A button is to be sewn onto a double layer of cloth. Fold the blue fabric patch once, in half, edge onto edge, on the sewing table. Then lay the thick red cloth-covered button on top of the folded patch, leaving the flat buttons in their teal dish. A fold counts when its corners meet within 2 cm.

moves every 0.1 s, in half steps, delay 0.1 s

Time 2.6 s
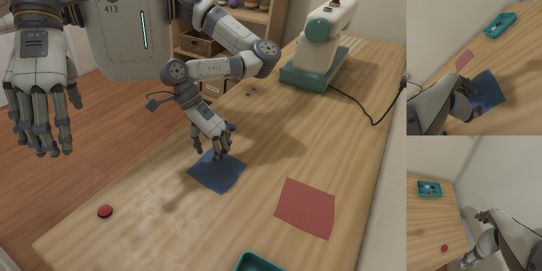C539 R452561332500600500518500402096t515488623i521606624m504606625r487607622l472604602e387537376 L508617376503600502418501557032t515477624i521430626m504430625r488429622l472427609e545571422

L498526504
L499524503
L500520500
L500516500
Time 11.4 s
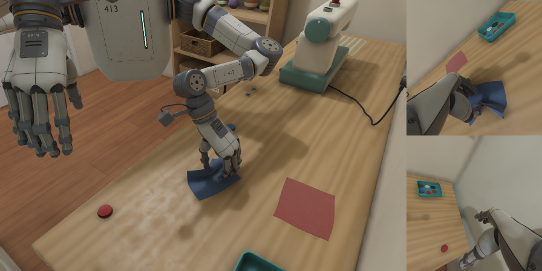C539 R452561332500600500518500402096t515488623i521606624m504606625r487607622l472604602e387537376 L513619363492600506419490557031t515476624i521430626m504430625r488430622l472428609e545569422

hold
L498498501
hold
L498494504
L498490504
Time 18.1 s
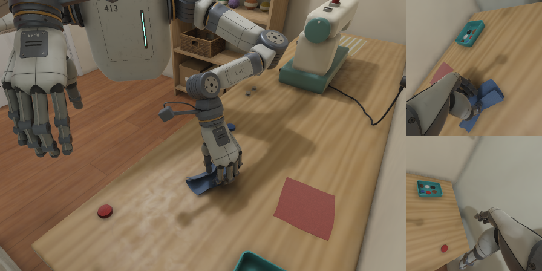C539 R452561332500600500518500402096t515488623i521606624m504606625r487607622l472604602e387537376 L512622362492599514446484582014t516465622i521438624m504434624r488435622l472434610e549565426

L500502500t502484493
Lt501494498i499507499m500503500r500503500l500503500
Lt499517507i501495503m500495503r500497500l500497500
Lt499509504i501497501m500497502r500502500l500501500
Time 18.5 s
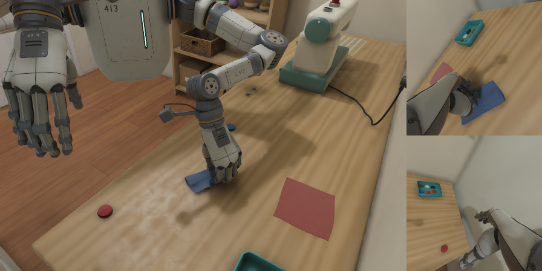C539 R452561332500600500518500402096t515488623i521606624m504606625r487607622l472604602e387537376 L512623362492599514446484582000t516452618i520443623m504443623r488441621l472439610e549565426

Lt500497500i500503499m500501501r500503500l500503500
Lt502483493i500507497m500506498
Lt502484494
Lt499514504i500495502m500496501r500499500l501500500
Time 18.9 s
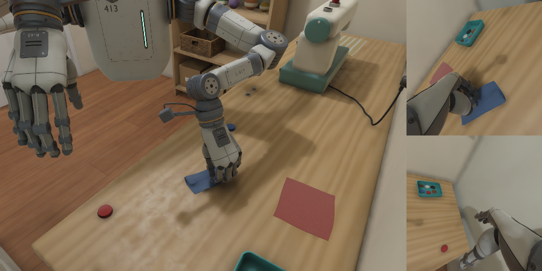C539 R452561332500600500518500402096t515488623i521606624m504606625r487607622l472604602e387537376 L512623362492599514446484582000t516453620i521444623m504444623r488443622l472441610e549565426

Lr500495500l501495500
L500494500t499522504i500488502m500487502r500492500l500491500
L500488500497500499500i500487501r500491500l500492500
L499478503490500494500i500490500r500491500l500493500
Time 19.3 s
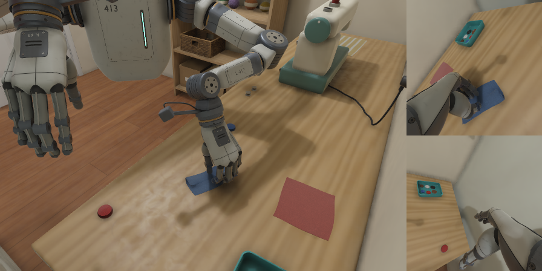C539 R452561332500600500518500402096t515488623i521606624m504606625r487607622l472604602e387537376 L512622362492599514446484582020t515470624i521436625m504435625r488438621l472435610e549565426

L499468505482500489500i500497500l500494500
L494468513477500483500
L488476523473500481500i500501500
L486490529471502482500i500501500
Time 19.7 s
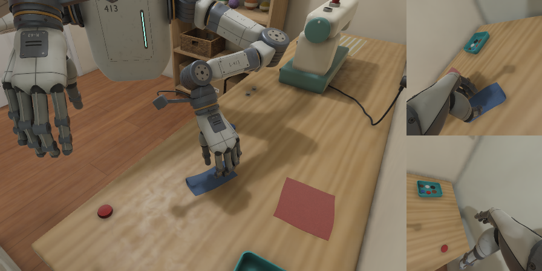C539 R452561332500600500518500402096t515488623i521606624m504606625r487607622l472604602e387537376 L511616363501600499445501584030t515475624i521430625m504431625r488430621l472428610e550564427

L488500528471502482500
L488504523472500484500
L488504516476500486500
L493502508485500490500
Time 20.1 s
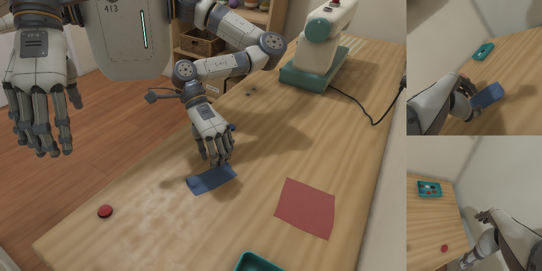C539 R452561332500600500518500402096t515488623i521606624m504606625r487607622l472604602e387537376 L509615368514597478448526582030t515476624i521431625m504431625r488430621l472428610e550568430

hold
L500500500
hold
hold
L494502494
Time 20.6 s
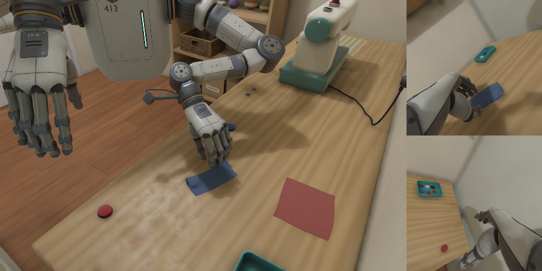C539 R452561332500600500518500402096t515488623i521606624m504606625r487607622l472604602e387537376 L508615369517595474449531580030t515476624i521431625m504431625r488430621l472428610e549570430

L485504486
L474506475
L467508470
L468512472
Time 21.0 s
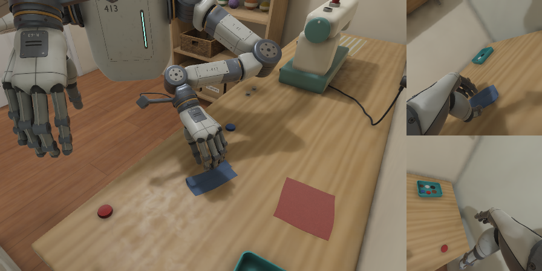C539 R452561332500600500518500402096t515488623i521606624m504606625r487607622l472604602e387537376 L504616365517595474449531580030t515476624i521431625m504431625r488430621l472428610e547572426

L474518475
L484522484
L494520494
L499512498
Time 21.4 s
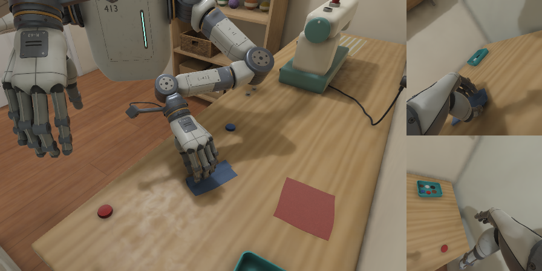C539 R452561332500600500518500402096t515488623i521606624m504606625r487607622l472604602e387537376 L500620361517595474449531580030t515476624i521431625m504431625r488430621l472428610e541575421

L500506500
L500504500
Lt501501500
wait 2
L503502498
L504500495
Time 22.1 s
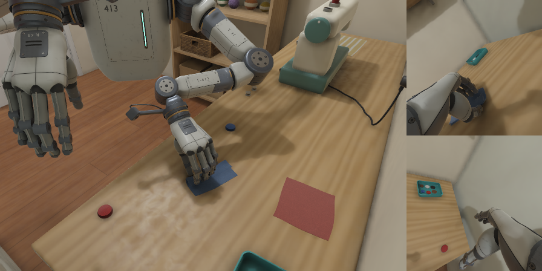C539 R452561332500600500518500402096t515488623i521606624m504606625r487607622l472604602e387537376 L500621361517595474449531580030t514475624i521431625m504431625r488430621l472428610e541576421

L507498492t501501501
L506496490t501501501
L506492490
L507488492t500499500
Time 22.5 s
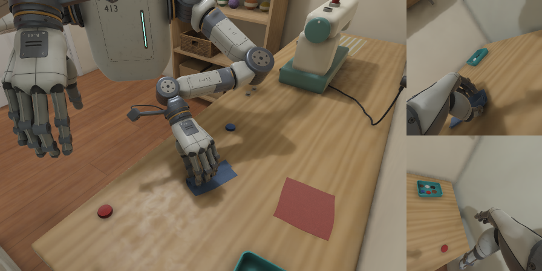C539 R452561332500600500518500402096t515488623i521606624m504606625r487607622l472604602e387537376 L501620359517595474449531580031t515477625i521431625m504431625r488430621l472428610e541576421

L508486493
L507484492
L509484488
L511488487
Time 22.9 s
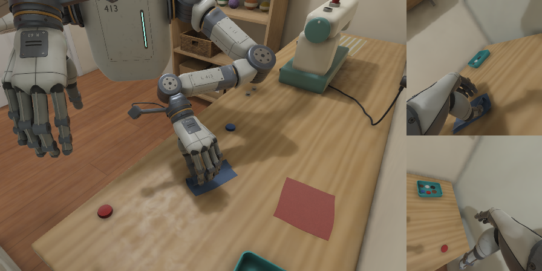C539 R452561332500600500518500402096t515488623i521606624m504606625r487607622l472604602e387537376 L502617357517595474449531580030t515476625i521431625m504431625r488430621l472428610e542574421

L514494485
L515496482
L517500481
L519506480
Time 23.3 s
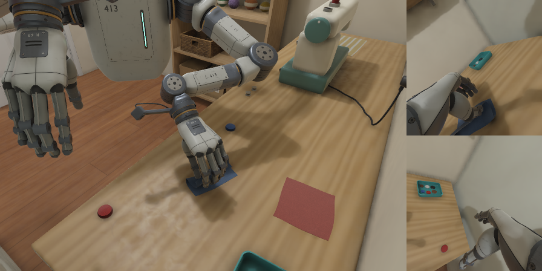C539 R452561332500600500518500402096t515488623i521606624m504606625r487607622l472604602e387537376 L505616353517595474449531580030t515476625i521431625m504431625r488430621l472428610e543572421

L517510481
L514510485
L509508492
hold
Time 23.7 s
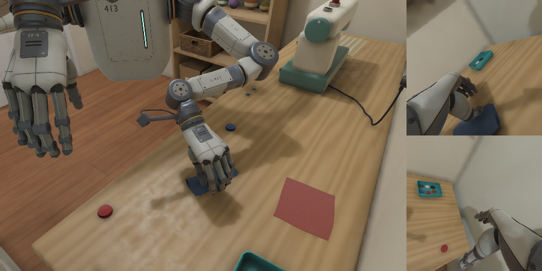C539 R452561332500600500518500402096t515488623i521606624m504606625r487607622l472604602e387537376 L509618350517595474449531580030t515476625i521431625m504431625r488430621l472428610e543572422

L500500500
hold
R500502500t500505501i500495501m500494500r500494500l500496502 L500496500t500499499i500501500m500501500r500501500l500501500
R500516500500496500500t500512501i500488501m500488500r500488500l500491505 L502480499e505486497
R499536503500490500500i500486501m500488500r500488500l500492504 L506460499e513476499
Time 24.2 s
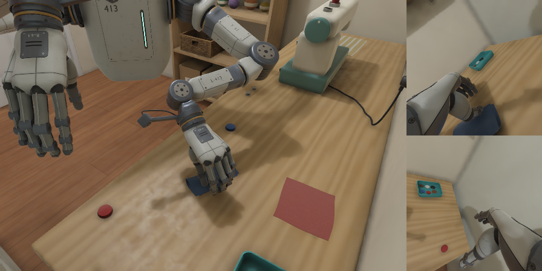C539 R452561332500600500518500402096t515491624i521602625m504603625r488603622l472602604e387537376 L509617350517595474449531580029t516475624i521431625m504431625r488431621l472429610e544572422

R499562505500486500500t500513500i500488500m500488500r500488500l501494503 L523440508503504501500e527466515
R497580506500486500500t500512500i500489500m500488500r500488500l501492503 L543430524506508503500e543456540
R497594506500484500500t500513500i500489500m500488500r500488500l501492503 L566440539509512504500e558444570
R497598506500484500500t500502500i500500499m500497500r500494500l500492502 L582458550512516505500
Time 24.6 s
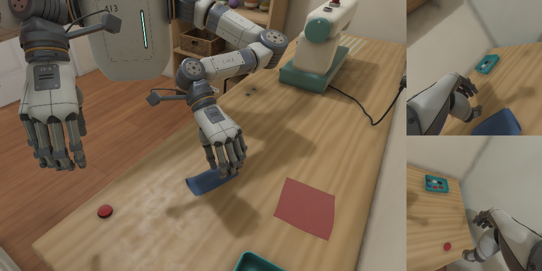C539 R452575333500600500528500404064t515507624i521586626m504587625r488587622l473592608e383544377 L516604353514596476452528583028t516475624i521431625m504432625r488431621l472429610e549565426

R499602507500484500500t500509500i500497500m500499500r500495500l500492500 L590472557514518504500
R499600507500482500500t500503500i500496500m500495500r500496500l500497500 L592478560515518505500
R497594506500482500500t500504500i500495500m500495500l500497499 L589482560515518505500
R497588506500484500500t500501500i500497500m500495500l500498500 L589482560515520505500
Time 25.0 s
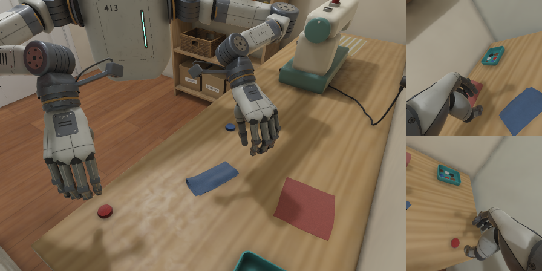C539 R451597334499600500540501408051t515514624i521580625m504581625r488580622l473584609e378554379 L535599366508598485462517591028t516475624i521432625m504432625r488431621l472429610e560552449

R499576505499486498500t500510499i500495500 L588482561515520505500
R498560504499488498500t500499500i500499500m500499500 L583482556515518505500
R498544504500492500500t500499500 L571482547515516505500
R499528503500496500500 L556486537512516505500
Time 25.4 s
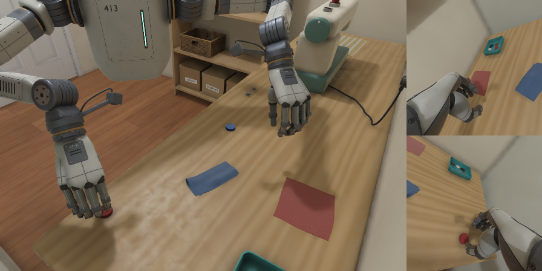C539 R451612336500600500549500413045t515518624i521577625m504579625r488579622l473581609e375562382 L553594378503600494474506596028t516475624i521432625m504432625r488431621l472429610e560542470

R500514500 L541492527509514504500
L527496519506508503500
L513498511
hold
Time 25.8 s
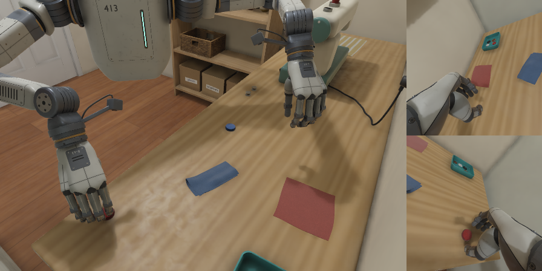C539 R451615336500600500550500414048t515516624i521578625m504579625r488579622l473581609e375563383 L561593384500600500481500598028t516475624i521432625m504432625r488431621l472429610e559540475

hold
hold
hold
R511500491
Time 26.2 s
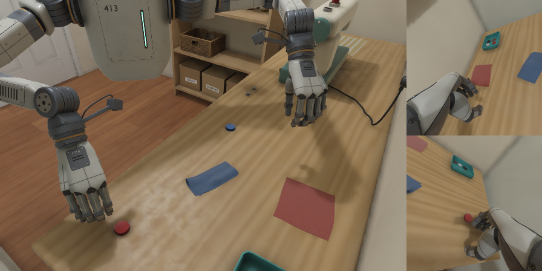C539 R451615336500600500550500414048t515516624i521578625m504579625r488579622l473581609e375563383 L561593384500600500481500598028t516475624i521432625m504432625r488431621l472429610e559539475

R524500482
R534500474 L502502499500502500500
R534500471
R527500475 L500500500
